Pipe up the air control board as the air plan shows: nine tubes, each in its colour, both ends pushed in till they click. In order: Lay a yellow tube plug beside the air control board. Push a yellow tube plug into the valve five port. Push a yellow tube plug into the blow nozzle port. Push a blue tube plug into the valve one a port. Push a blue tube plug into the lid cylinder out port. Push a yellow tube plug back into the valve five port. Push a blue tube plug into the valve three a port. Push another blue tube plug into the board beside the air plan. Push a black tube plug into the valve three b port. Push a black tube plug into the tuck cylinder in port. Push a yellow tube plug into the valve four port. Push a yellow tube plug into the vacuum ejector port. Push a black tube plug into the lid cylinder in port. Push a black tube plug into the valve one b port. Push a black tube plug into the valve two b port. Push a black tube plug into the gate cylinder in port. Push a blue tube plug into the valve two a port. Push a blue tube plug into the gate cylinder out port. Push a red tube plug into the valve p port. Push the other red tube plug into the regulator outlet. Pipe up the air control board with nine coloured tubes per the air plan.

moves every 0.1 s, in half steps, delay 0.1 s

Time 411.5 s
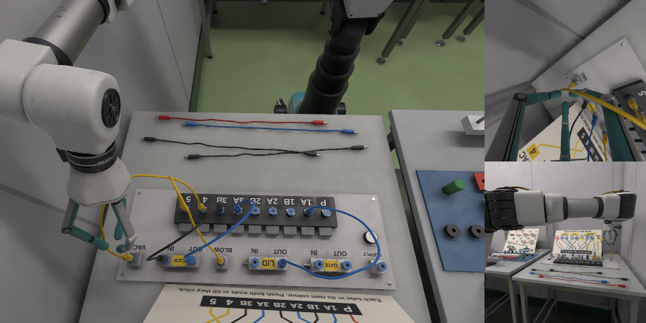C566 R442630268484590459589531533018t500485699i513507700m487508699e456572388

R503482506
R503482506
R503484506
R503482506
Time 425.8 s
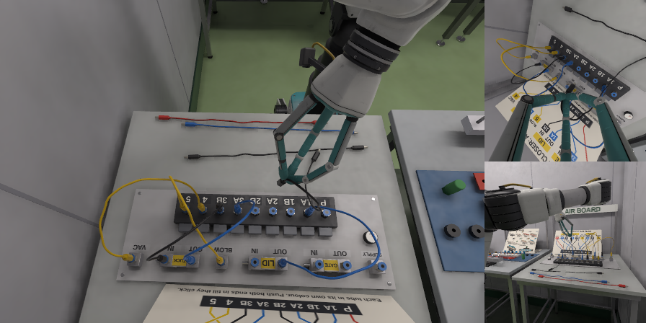C566 R522609291466585460594533489000t500496699i502504700m495505700e474552366

R497560437t500515495i482487491m517488492
R478568445t500513495i484488492m515489493
R466572450t500511496i487490494m512491495
R453576450
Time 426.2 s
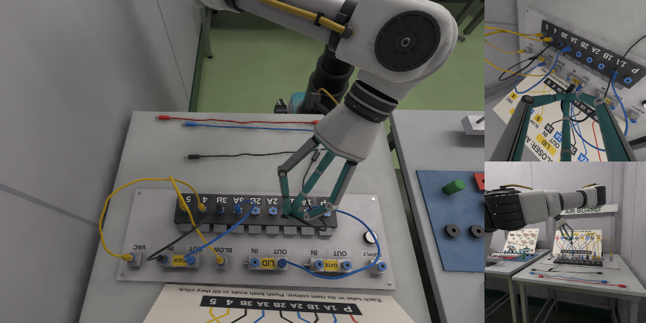C566 R522620278465583456594529480000t500496700i502503701m496505700e478558361

R449570450m512491494
R451558450
R457544453
R466530460
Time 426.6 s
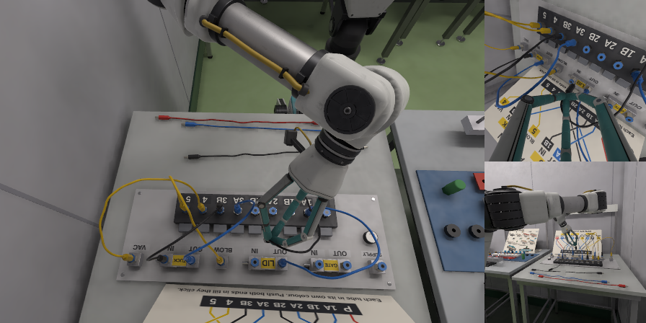C566 R515631270465583456594529480000t500495700i502503701m496505700e477562361

R475518469
R486508480
hold
hold
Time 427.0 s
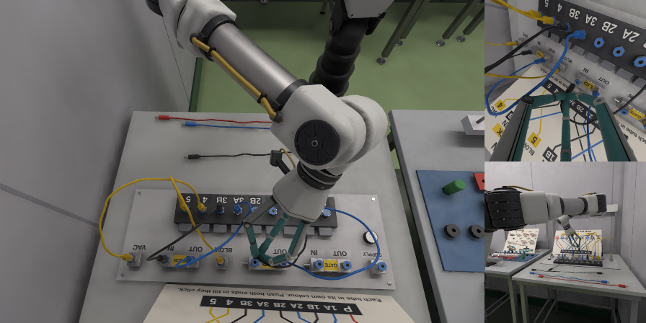C566 R510636264465583456594529480000t500495700i502503701m496505700e477565361

hold
hold
hold
R502502504496504498500
R504506504492504497500
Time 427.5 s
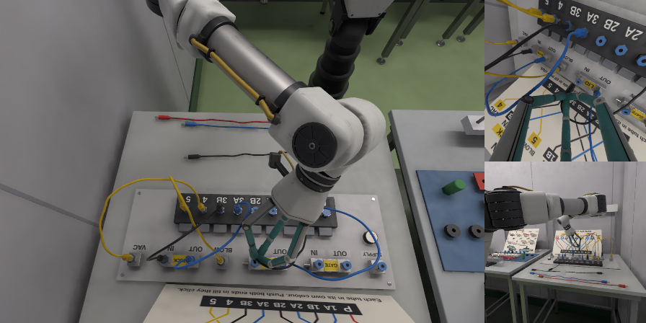C566 R509636263465583455594529480000t500495700i502503701m496505700e477565360

R504510504488506497500
R502512504486506496500
R502512504484506496500
R502514504486506496500e489506511
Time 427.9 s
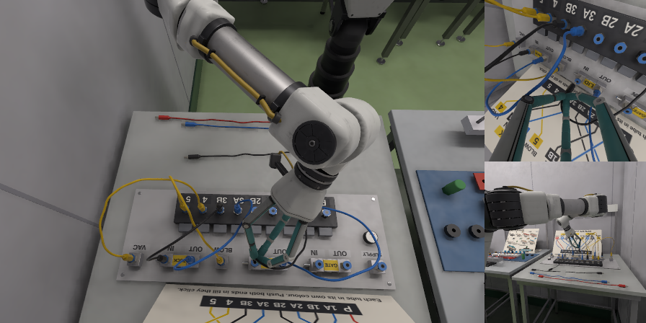C566 R509638263466580451594525475000t500495700i502503701m496505700e475567362

R504512504486506496500
R502508504488506497500
hold
R502500502
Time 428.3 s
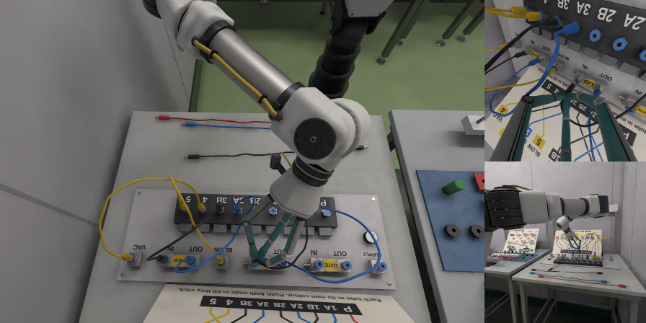C566 R510640263466577447593521470000t500495700i502503701m496505700e474567363

hold
hold
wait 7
R502500502
R502502502
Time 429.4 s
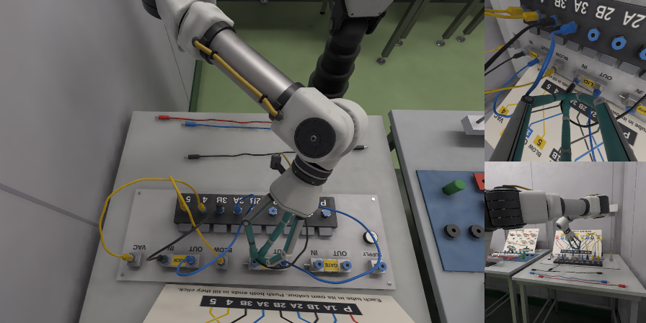C566 R510640263466577446593521470000t500495700i502503701m496505700e474567363

R502504502
R502504502
R502504502
hold
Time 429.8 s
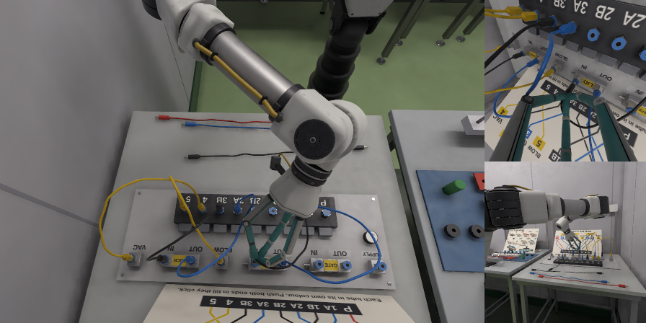C566 R510641263466577446593521470000t500495700i502503701m496505700e474568363

R502502502
R502502502
R502504502
R502504502
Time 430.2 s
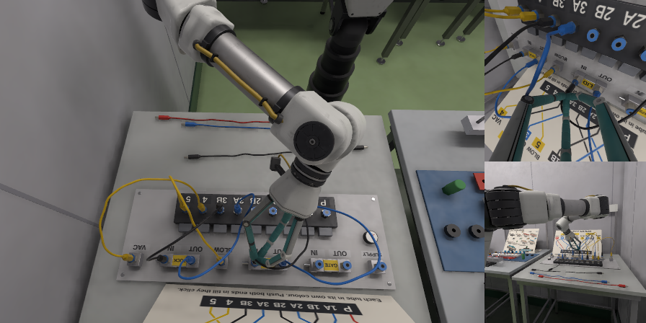C566 R510642263466577446593521470000t500495700i502503701m496505700e474568363

R502506502
R502506502t500513495i484489492m514490493
R502506502t500515494i482487491m516488492
R502498502t500517493i479486489m519487490
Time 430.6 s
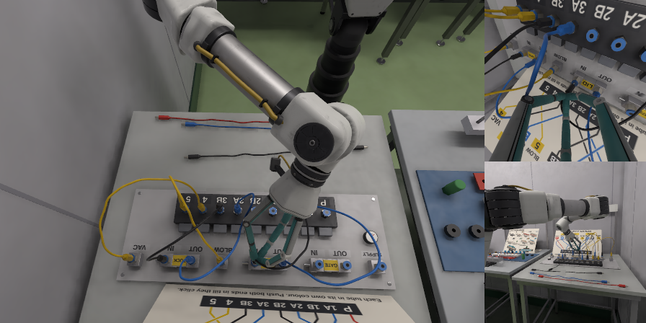C566 R510643263465577446593521470000t500495700i502503701m496504700e474569363

R502496502t500519492i477485488m521486489
hold
hold
hold
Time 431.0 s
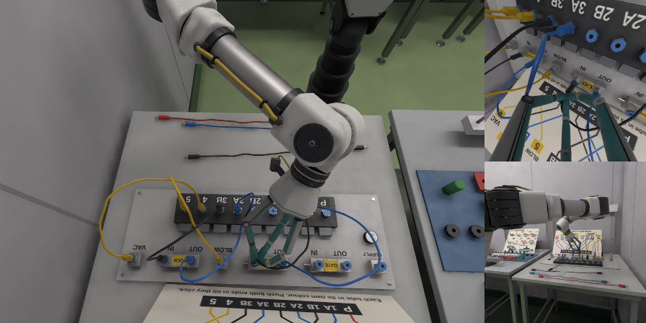C566 R510643263466577446593521470000t500496700i502503701m496504700e474569363

hold
Rt500517493i480486489m519487490
Rt500511496i487490493m511491494
R502498504
R504500504
R504502504
R504504504
R504506502
R504506502t500513495i485489492m513490493
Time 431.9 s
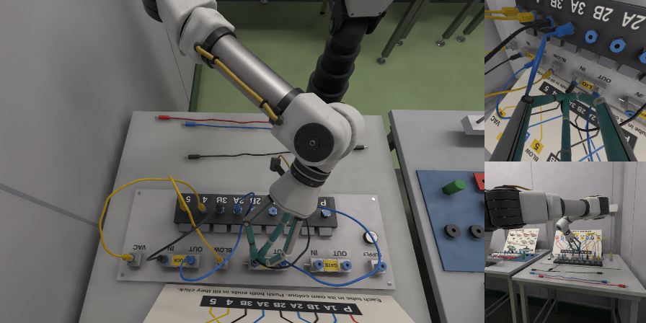C566 R510643264466577446593520470000t500495700i502503701m496504700e474569363

R504506502t500515494i483488491m516489492
R502506502t500517493i481486490m519488491
R502504502t500518492i478485488m520487490
R502502504t500519492m521486489
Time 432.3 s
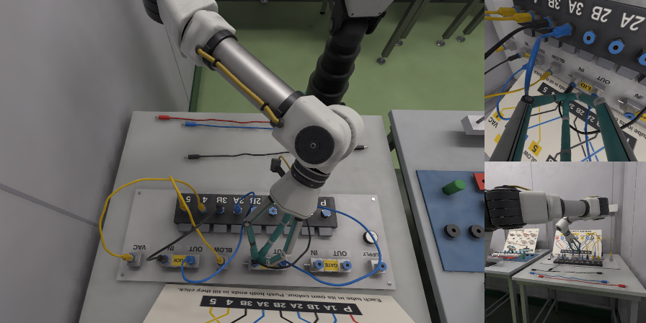C566 R510645264466577446593521470000t500496700i502503700m497504699e474569363

R502504504t500513495i485488492m514490493
Rt500509497i490491495m509493496
R502504502
R502506502t500509497
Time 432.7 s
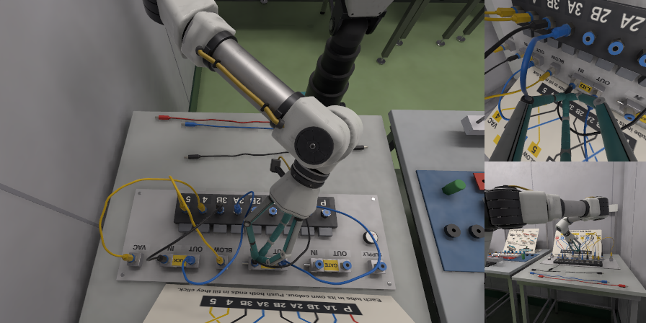C566 R510645264466577446593521470000t500496700i501504700m496504700e474570363

hold
R502508504t500511496i489491494m511493495
R502508504t500512496i487490494m512492495
R502510504t500513495i486489493m514491494
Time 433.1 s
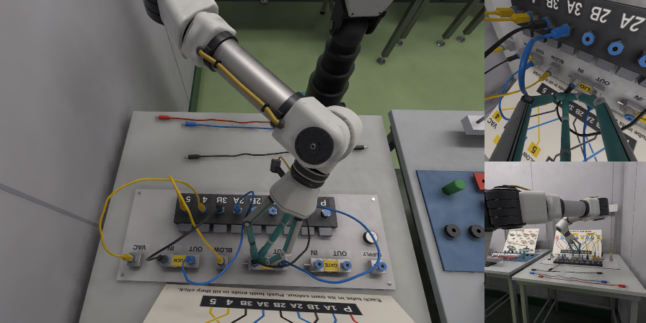C566 R510646264465577446593521470000t500495700i501503700m496503700e474570363

R502510502t500514495i485489493m515490493
R502512502t500516494i484488492m517490492
R502512502t500517493i483487491m519489491
R502514504i482487490m520488490
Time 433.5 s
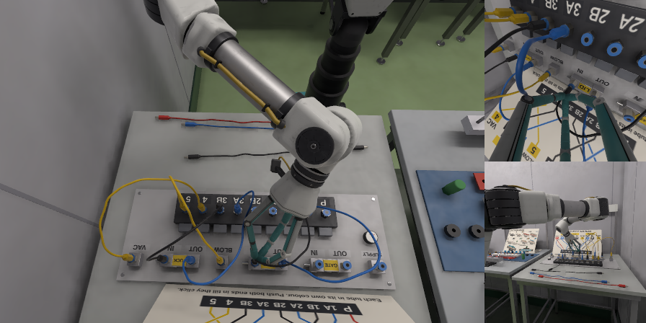C566 R510646264465577446593521470000t500495700i500502699m495503700e474570362

R502514504t500513495i488491494m514492494
R502516504t500510497i492493497m511494496
Ri493493497
R500514502t500512496i491492496m513493495
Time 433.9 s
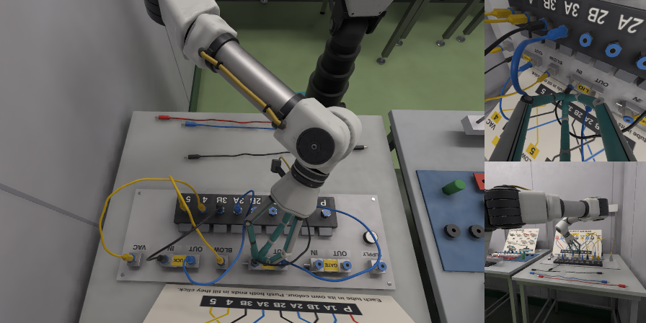C566 R511647264465576446593520470000t500494700i498502699m494503700e475571362

Rt500513495i490491495m514492494
Rt500514495i489491494m516492493
R500508502t500515494i487490493m517491492
Rt500516494i486489493m519490492
Rt500517493i485488492m520489491
R500506502t500518493i483487491m521488490
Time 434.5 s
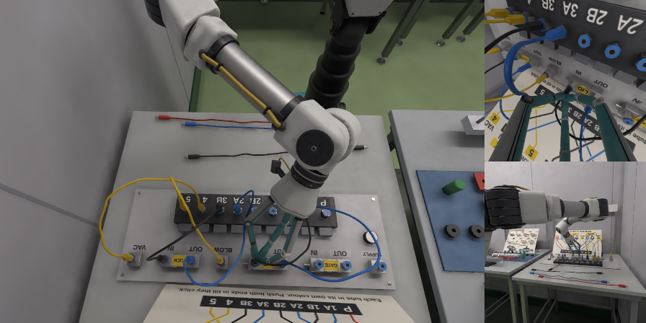C566 R511648264465577446593521470000t500495700i498502699m494503700e475571362

R500504502t500519492i482487490m523488489
R500502502t500520491i481486489m524487488
R500498502t500521491i480485488m525486487
R500496502t500522491i478484488m527485487
R500492502i479484488m526485487
R502490502t500516494i484487492m520489491
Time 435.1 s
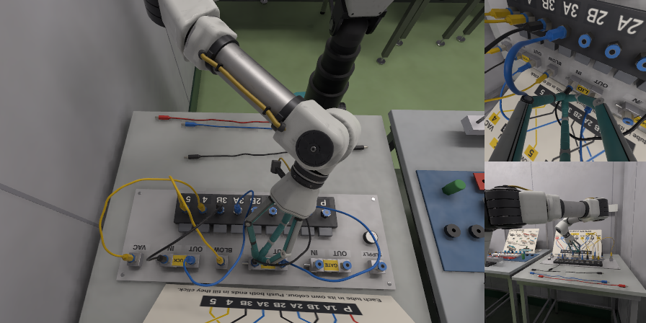C566 R510648264466577446593521470000t500496700i498503699m494503700e474571362

R502488502t500512496i489490494m515492493
R502486502t500513495i488489493m516491493
R502488504t500514495i486488492m517490492
R504488502t500515494i484487491m519489491
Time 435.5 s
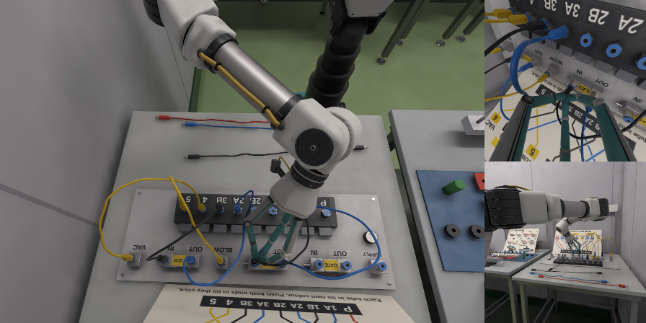C566 R510646264466577446593521470000t500496700i500504700m495503700e474570363

R502488502t500517493i483486490m520489490
R502488502t500518493i481485490m521488490
Rt500519493i480484489m522488489
Rt500520492i479484488m524487488
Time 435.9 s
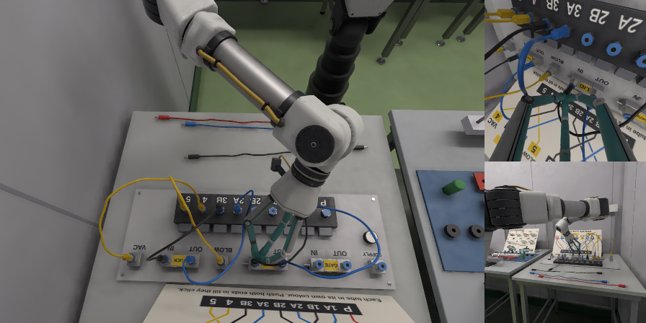C566 R510645264466577446593520470000t500496700i499504700m495502700e474570363

Rt500520491i478483487m525486487
Rt500521490i477482486m526486486
Rt500521491
hold
hold
hold
Ri480481487
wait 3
Rt500519492i481483488m526488487
R502498502t500509495i492489493m516494492
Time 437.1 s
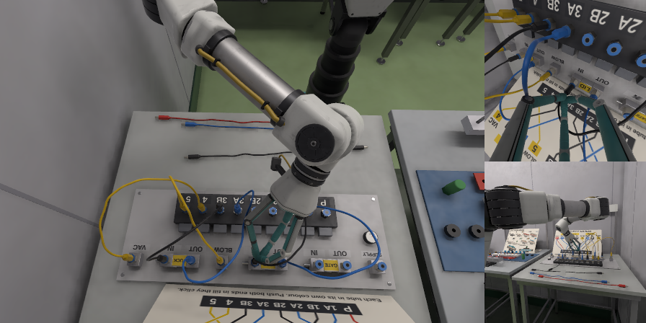C566 R510645264466577446593521470000t500497699i496505699m494501700e474570363

R502500502t500494499i509499499m500502498
R504500504t500486501i518504501m492507500
R507498507t500488501i517504502m490508501
R509494509i510503501m490508501
R511490509m493505500
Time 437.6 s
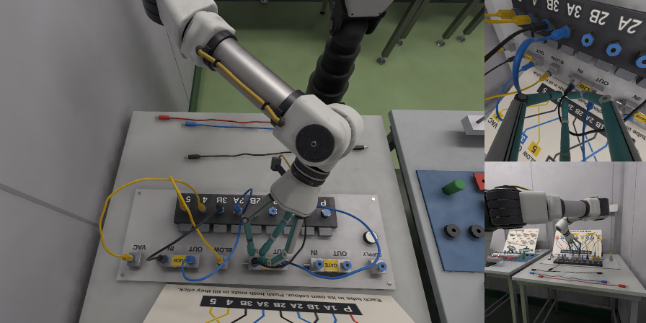C566 R511645265466577446593521470019t500484699i513509699m486508700e474570363

R511488509i501500500
R511486509
R511486509m502498500
R509486509m503498500
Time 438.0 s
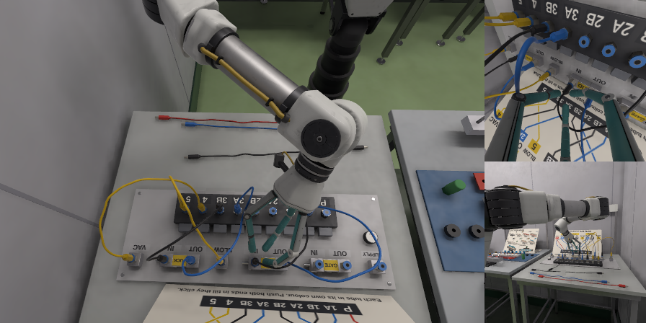C566 R512643266466577446593521470024t500483699i515509699m481511699e474569363

R509488509m503498500
R509488509
R509486507
R511486507
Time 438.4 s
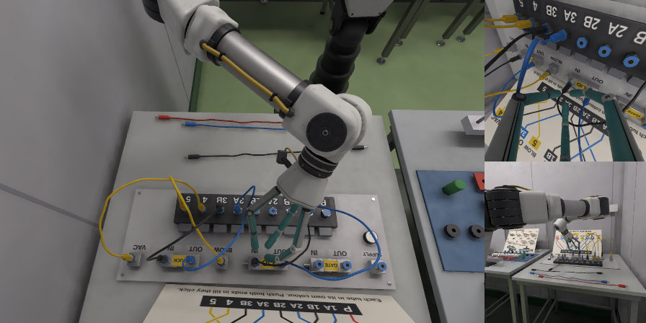C566 R513642267466577446593521470022t500483699i515509699m485509699e474569363

R511486507
R511488509
R509486509
R509486509e500488502
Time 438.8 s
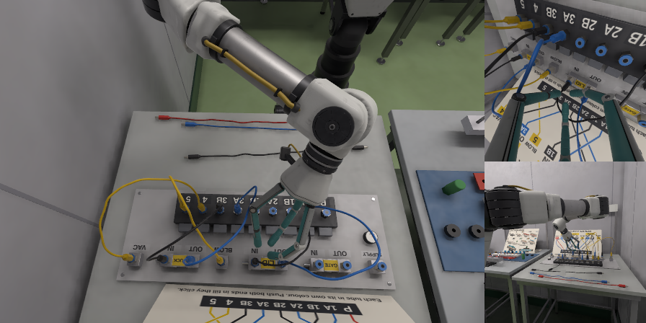C566 R515640268466577446593521470022t500483699i515509699m485509699e474568363

R509486509e500490502
R509486509
R509488511
R509488509
